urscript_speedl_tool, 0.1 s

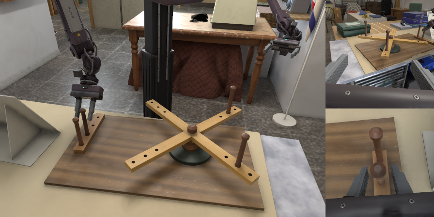R -292 524 731, -9 73 -68, -99 0 12, 40. L 543 379 1055, -63 12 -77, -77 6 64, 110. Base. Camera 645, 1 55 83, 100 -2 0

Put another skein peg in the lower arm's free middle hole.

speedl(in_tool([0.000, 0.000, 0.000, 0.00, 0.00, 0.00]), a=5) # right
rq_move(255) # right
speedl(in_tool([0.000, 0.000, 0.000, 0.00, 0.00, 0.00]), a=5) # left
rq_move(0) # left
set_base([0.000, 0.000, 0.00])
